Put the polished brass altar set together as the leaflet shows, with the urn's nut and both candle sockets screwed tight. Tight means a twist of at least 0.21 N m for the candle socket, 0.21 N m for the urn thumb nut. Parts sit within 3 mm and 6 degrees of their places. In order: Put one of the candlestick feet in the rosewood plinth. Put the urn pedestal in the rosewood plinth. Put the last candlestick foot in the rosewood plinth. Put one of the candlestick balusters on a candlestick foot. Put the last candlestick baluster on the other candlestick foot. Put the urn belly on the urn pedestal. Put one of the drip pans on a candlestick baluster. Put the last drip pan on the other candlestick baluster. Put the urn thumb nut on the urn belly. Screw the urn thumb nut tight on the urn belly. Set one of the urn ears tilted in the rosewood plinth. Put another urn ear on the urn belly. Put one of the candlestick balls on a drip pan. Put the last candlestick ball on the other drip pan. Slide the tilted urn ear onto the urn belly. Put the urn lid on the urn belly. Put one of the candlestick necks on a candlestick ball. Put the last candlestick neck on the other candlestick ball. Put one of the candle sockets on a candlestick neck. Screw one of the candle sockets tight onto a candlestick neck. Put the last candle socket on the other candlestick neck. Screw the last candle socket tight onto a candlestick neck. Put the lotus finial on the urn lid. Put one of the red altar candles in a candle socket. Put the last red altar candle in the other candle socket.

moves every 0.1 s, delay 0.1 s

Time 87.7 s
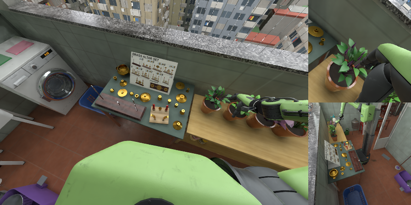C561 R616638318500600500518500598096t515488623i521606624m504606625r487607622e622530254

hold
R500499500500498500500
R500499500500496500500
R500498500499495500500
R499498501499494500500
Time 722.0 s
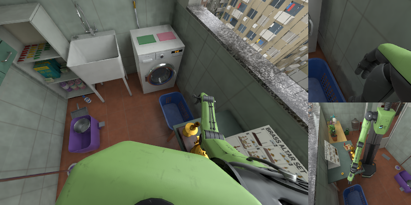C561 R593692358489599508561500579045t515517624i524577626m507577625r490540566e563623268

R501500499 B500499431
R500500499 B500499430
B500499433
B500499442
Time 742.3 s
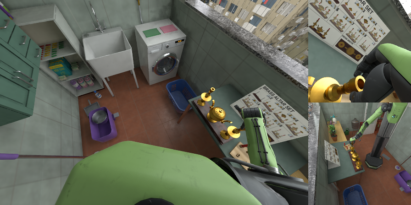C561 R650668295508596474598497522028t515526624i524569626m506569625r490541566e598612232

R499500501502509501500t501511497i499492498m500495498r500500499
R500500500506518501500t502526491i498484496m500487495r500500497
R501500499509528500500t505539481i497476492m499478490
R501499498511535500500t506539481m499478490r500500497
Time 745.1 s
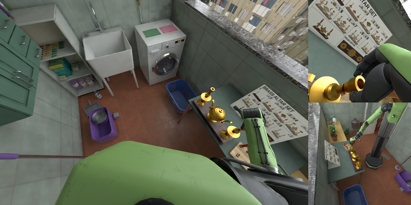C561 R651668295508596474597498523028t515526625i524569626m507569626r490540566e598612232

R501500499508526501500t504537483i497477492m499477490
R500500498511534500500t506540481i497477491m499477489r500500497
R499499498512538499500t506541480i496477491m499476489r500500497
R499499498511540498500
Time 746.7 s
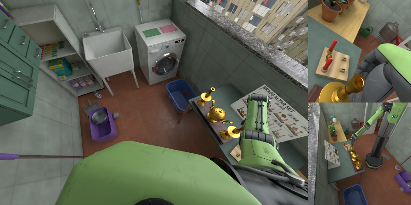C561 R650669295500600499535499406037t515521624i523573625m507573625r490540560e597605263

R501499499498451502500i500499500r500500504
R500499501494447504500t500501500r500500503
R500500503490445505500t500505500i500495500m500495500
R499501504487445504500i500494500
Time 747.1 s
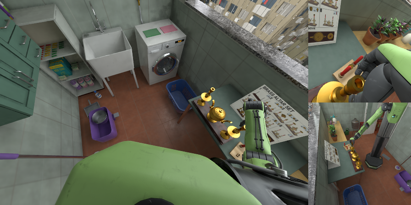C561 R651668294498600493588499452038t515520624i523574626m506574625r490540565e597612245

R498502504486450502500i500494500m500495500
R498501503487458500500t500503500i500494500m500495500
R498501502491471499500t500503501i500499500m500499500
R498500502496486499500t500503500
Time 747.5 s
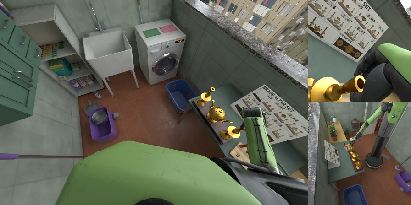C561 R651668295507597475598498518028t515525624i524569626m506568626r490540566e598612233

R498500502499496500500t500499500i500498499m500499499
Rt501513496i499488497m500491497r500500499
Rt503530489i498481494m499483493r500500497
R499500500501501500500t505542480i497475491m499477490
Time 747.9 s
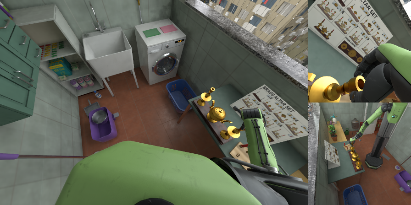C561 R651668295509596473597498525025t515527624i524568626m506568625r490540565e598612231

R499500499501503500500r500500497
R499500499502507500500r500500497
R500500499504515501500
R500499499507524501500r500501497
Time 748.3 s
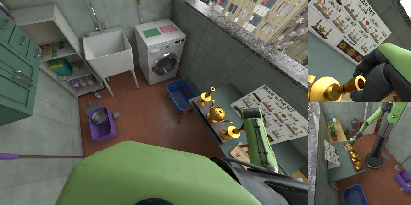C561 R651669295507597475598497518023t514529624i525566625m507567625r490540561e598612231

R500499498510533500500
R500500497511538499500r500501497
R500500497511539498500
R499500497510539497500
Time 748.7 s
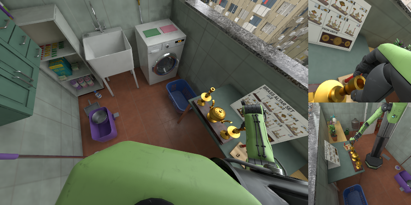C561 R651669294499599488596498471023t514529624i525566625m507567625r490541558e597612238

R499500497508540497500t507540480r500501498
R499500498505541497500
R499500499502541498500
R499500500501538498500t502524492i497487496m499488496
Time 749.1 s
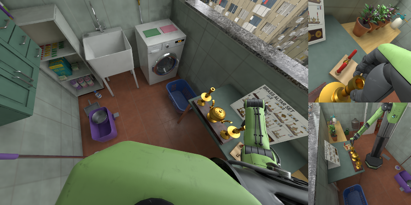C561 R651669294500600499564500423023t516528624i525566625m507566624r490542556e596611249

R499500500500531499500t499502500i500499500m500499500r500499501
R499500499499522499500t499499500i500501500m500501500
R499500499499513500500t499498500i500502500m500503500
R499500500500503500500t500498499i500503499m500504500
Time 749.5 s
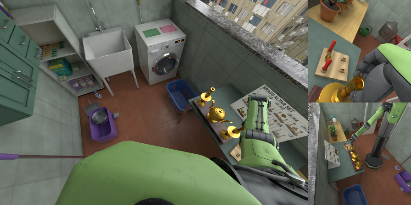C561 R650669294500600499528499404027t515525624i525568626m507567625r490541557e597605263

R499499500501492500500t500494499i500506499m500507500r500500502
R500499499501479500500t500494500i499506500m500504501r500499505
R501500498501463501500t500496500r500499506
R501500499499450502500t500499501i499500501r500499506
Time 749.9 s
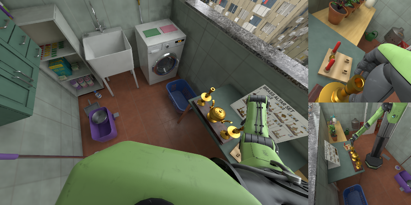C561 R650669294500600499545499411038t515520624i525574625m507573625r490541560e597607259

R500500501495445504500i499499500r500500504
R500500503491445505500t500505501i500494500m500495500r500500503
R500501504487446504500t500505500i500494500
R499501504486449502500t500506500i500494500m500494500
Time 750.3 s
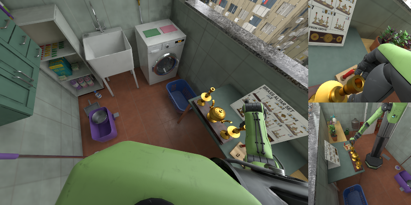C561 R651668294498599489595498469034t515522625i524571626m507571626r490540565e597612241

R498501503487457500500t500506500i500494500m500494500
R497501502491470499500t500505500i500499500m500494500
Rt500504499i499496499m500497499
R498501501500502500500t501520493i498487496m499490495r500500498
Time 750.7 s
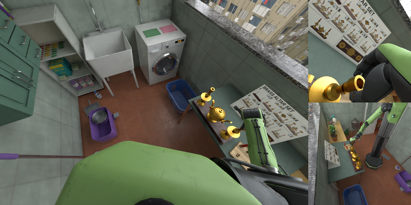C561 R651668294509596474597497523027t515526625i524569626m506567627r490540566e598612231

R499500501504514501500t503535485i497479493m499482491r500500497
R500500500507523501500t505541480i497475491m499478489
R500499499510532500500r500500497
R500499499511538499500t507541480m499478490r500500497
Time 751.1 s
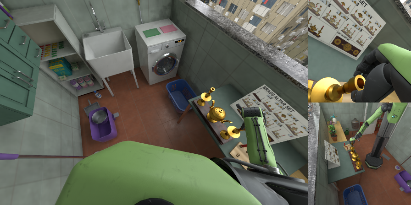C561 R651669294503598480600498501023t514529624i525567625m506566625r490540563e598612234

R500499499511540498500
R500499499510540497500i495476491r500501497
R499499498508541496500
R499499499506542497500
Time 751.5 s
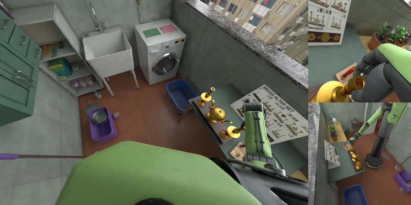C561 R651669294498600495585499447022t513529624i524567625m505565625r490541559e597612242

R500500499503542497500t507536483i497478492m500482492r500501497
R500500500501539498500t504522492i498487496m501490496r500500499
R499499500500532499500t501504499i500498500m500498500r500500501
R499499500499524499500t500499500i500502500m500501500
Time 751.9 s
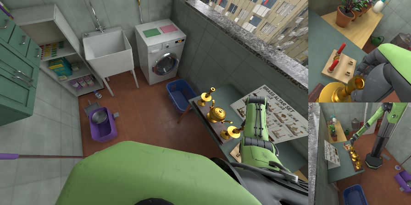C561 R651669294500600499542499409023t514528624i524567626m505565625r490542557e597609257

R500499500499514500500t500498500i500503500m500502500
R500500500500504500500t500497500i499504500m500504500
R500500499500493500500t500494500i499506500m500506500r500499501
R500500499501480500500t501493500m501508500r500499504
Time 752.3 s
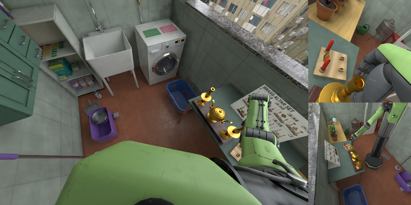C561 R651669294500600499527499404030t514525624i524571626m505568625r490541559e597604265

R500500498501464501500t501496500i500501499m501504500r500499505
R500500499499452502500r500500505
R500499500495446504500i500499500
R500500503491445504500t501506500i500496500m501496500r500500502
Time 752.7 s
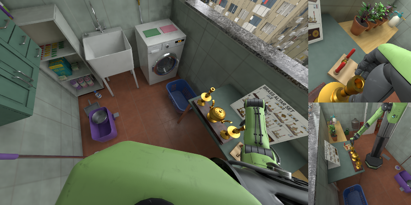C561 R651669294499600497574499433039t515520624i524573625m506573625r490540564e597611250

R500501504488446504500t500505500
R498502505486448503500i500495500m500496500
R498501504487456501500t500504500i500495500m500496500
R498501502490468499500i500501500m500496500
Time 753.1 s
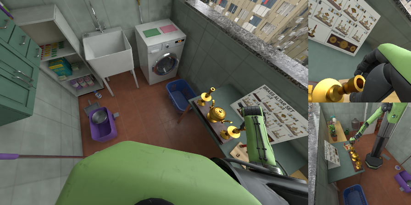C561 R651669294503598479600498503030t515524624i524570625m506570625r490540566e598612235

Rt500504500i500501500m500501500
R499500501500500500500t500502499i500497499m500499499
R499500501504513501500t501519494i499487497m499491496r500500498
R500500500507522501500t503531488i498481495m499483494r500500497
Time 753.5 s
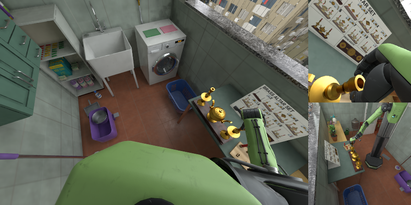C561 R651669295507596475598498519028t515527624i524570625m506569625r490540566e598612231

R501499499510531500500t505538483i497478493m499479492
R501499498511537499500t507539481i497478492m500480491r500500497
R500499498511539498500r500500497
R499499498510540497500t507540480i497478492m499480491
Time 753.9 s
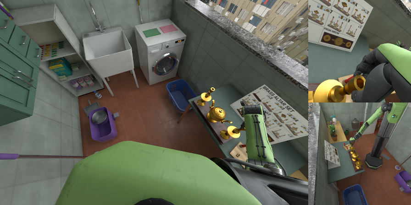C561 R651669294499599488596498474023t513529624i525567625m507566624r490540562e597612237

R499499498508540497500t508540480i496478492r500501497
R500500499506540497500
R500499499503541497500
R500499499501539498500t505527489i497485495m501487495r500500499
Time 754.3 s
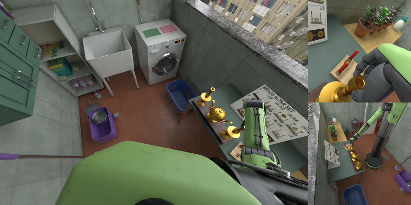C561 R651669294500600499566500425022t513529623i525567625m504566624r490541559e597611248

R500500499499533499500t501507498i499496499m501497499r500500501
R500499499499524499500t499499500i500501500m500501500
R499499499499515499500t500498500i500503500m500503500
R499500499500505500500t500498500i500504500m499504500
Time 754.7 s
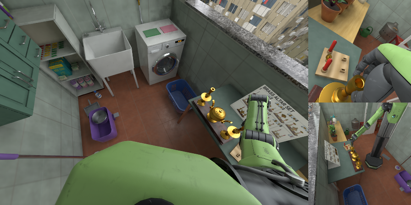C561 R651669294501600499528499404026t513526624i526568625m505567624r490541559e597605263

R500500500500494500500t501495500i500505500m500506500r500499501
R501500499501482500500t502493500i499504500m501504501r500499503
R501500499501467501500t502495501m501503501r500499505
R500500499500454502500i498500500m501501501
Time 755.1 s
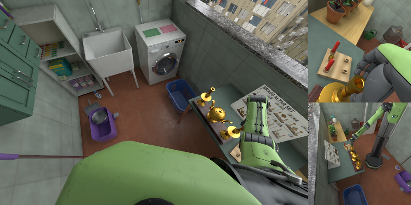C561 R651669294501600499542499409037t514521624i525573625m505572625r490540561e597607260

R500499500496447503500r500500503
R499500502492445504500t500505500i499496500m501496500r500500502
R499500504488446504500t500506500i500495500m501495500
R498502505485448503500t500506500i500495500m500495500
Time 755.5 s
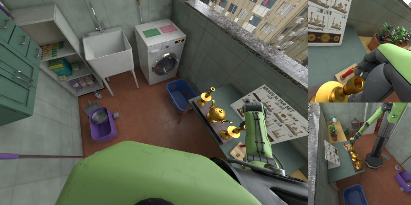C561 R651669294499600491593498464034t515522625i524571625m506571625r490540565e597612242

R499501504486455501500t500505500i500495500m500495500
R498501503489465499500t500505500i500501500m500499500
R498501502494480499500t500501500i500499500
R498501501t501516495i499491498m500492497r500500499
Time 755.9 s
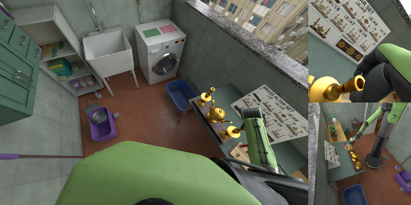C561 R651669294508596474597498522027t515526625i524570626m506568626r490540566e598612232

R499500501500499500500t503530488i498482495m499484493r500500497
Rt503530488m499483493
Rt504535485i497480493m499481492r500500497
R499500501501502500500t504538482i497478492m500480491r500500497
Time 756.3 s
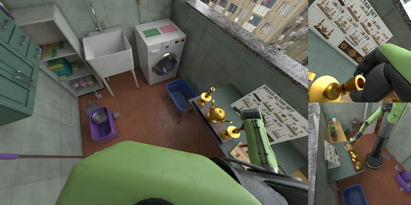C561 R650669294509596474597498525023t515529624i524568626m506567625r490540563e598612231

R499500501501505501500t505540480i497477492m500479490
R500499501503512501500r500501497
R500499501506520501500r500501497
R500499500509529500500
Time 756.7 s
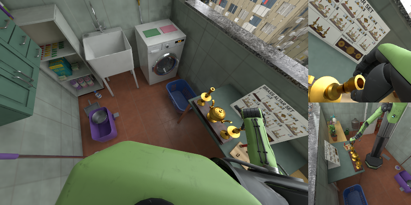C561 R651669295505597476599498513023t514529624i526567625m508567625r490541560e598612233

R500499499511536499500i495479492r500501497
R500499499512539498500
R499499499511540497500
R499499499509541497500t509540479r500501499
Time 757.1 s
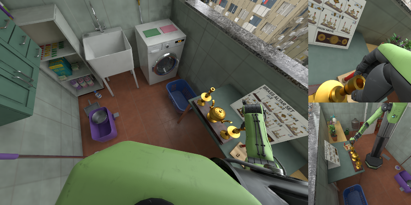C561 R651669294499600491593498464023t513529624i524567625m508567625r490542556e597612239

R499500499506541497500
R499500500504541497500
R499500500501541498500t505532487i498484495m498484494
R500500501500536499500t501512497i499494498m499495498
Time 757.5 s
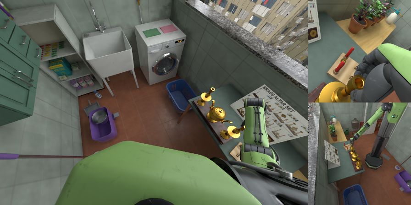C561 R651669294500600500558500418023t515528624i524567625m508566624r490543556e597611251

R500500501499528499500t499499500i500501500m500501500
R499499500499517499500t499498500i500502500m501502500
Rt500497500i500503500m501503500
R499500500500496500500t500497500i500504500m501504500
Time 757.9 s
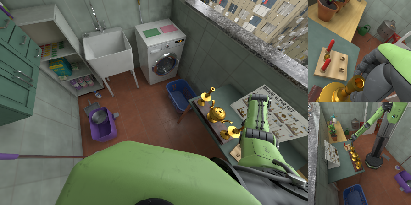C561 R650669294501600499526499404028t514526624i524569625m508568625r490543556e597604264

R500500500501486500500t501492500i499506500m500507501r500498504
R501500499501470501500t501494500i499504500m499505501r500499505
R501500499500456501500t501497500i500501500m499501501r500499505
R500500499497448503500m499499500r500499506
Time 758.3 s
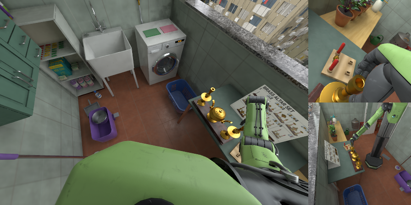C561 R651669294500600499554500416040t515519624i523575625m507575625r490541560e597608257

R499500501493446504500t500503500i500497500m499497500r500499506
R500500503489446504500t500505500i500495500m499495500
R499501505486446503500i500495500m500495500
R498501504486453501500t500504500i500495500m500495500
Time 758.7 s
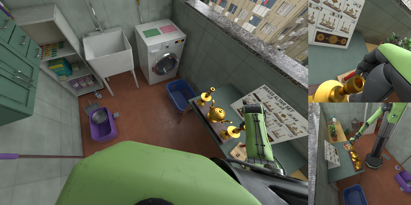C561 R651669294499599486598498478033t515523624i524571626m506571625r490540566e597612239

R497501503488463500500t500503500i500495500m500495500
R498501502493479499500t500503500i500499500m500499500
R499501501498494500500t500503500
R499500501503508501500i499496499m500497499
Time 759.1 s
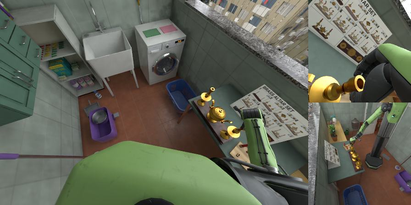C561 R650669295509596474597498523028t515526624i524569626m506568626r490540566e598612232

R500500501506518501500t502519494i498487496m500488495r500500498
R501500499509528501500t504534486i497479493m499480491r500500497
R500500498511535500500t506541480i497476491m499477489
R499499498511539499500i497477492r500500497
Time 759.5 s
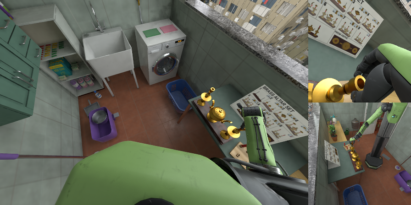C561 R651669295501598482600498494024t514528624i524567625m506566625r490540564e598612235

R499499498511540497500r500500497
R499499498509541497500
R499499498507541497500t507539481r500501497
R499500499504541497500
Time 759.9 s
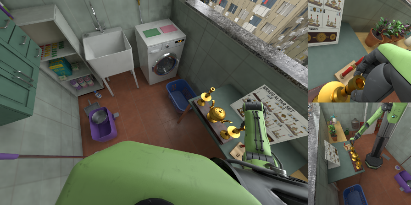C561 R651669294499600497580499440023t514529624i524567625m507567625r490540561e597612243

R499500500502541498500t506535484i497480493m498481492r500500498
R499500500500536499500t502516496i499492498m499492498r500499500
R499500500499528500500t499500500i500501500m500501500r500499502
R499499500499518500500t499498500i500502500m501502500
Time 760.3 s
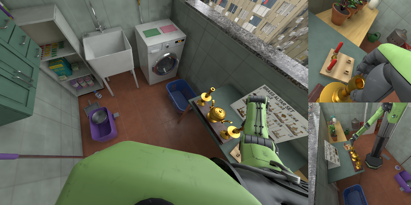C561 R651669294500600499537499407024t515528624i524567626m506566625r490541559e596608259

R499500500500509500500t499497500i500503500m501503500r500500501
R499500499500498500500t500497500i500503500m501504500
R500499499501488500500t500493500i499506500m500507501r500500502
R500499499501473500500t501495500i499504500m500505500r500500504
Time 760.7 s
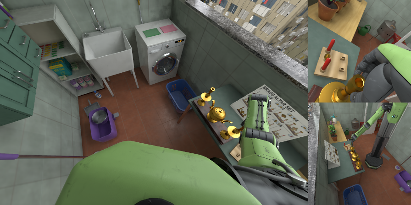C561 R650669294500600499530499405031t514524624i524571626m507571625r490540561e597604264

R501500499501459501500i499501500m499501500
R500500499498450502500r500500503
R500500501494446504500t500502500i500498500m500499500r500500502
R500500503489445505500t500505500i500494499m500496500
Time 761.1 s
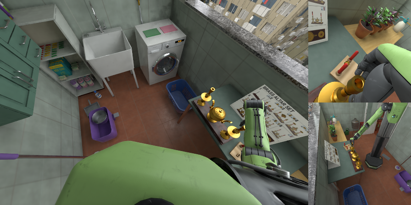C561 R651669294499600497579499439038t515520624i523573626m506573625r490540565e597612248

R499501505486446504500m500496500
R498501505486451502500t500504500i500494500m500495500
R498501503488460500500t500504500i500501500m500495500
R498501501493475499500m500498500
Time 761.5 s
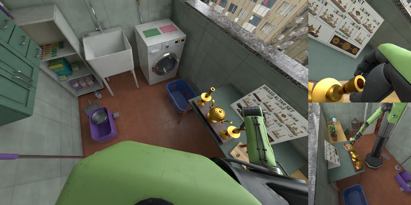C561 R650669295504597477600498509029t515525624i524569626m506569625r490540566e598612234

Rt500501500m500501500
R499500501502506500500t501516496i499489498m500492497r500500499
R500500501505517501500t503531488i498481495m499484493r500500497
R501500500508526501500t505540480i497476492m499478490
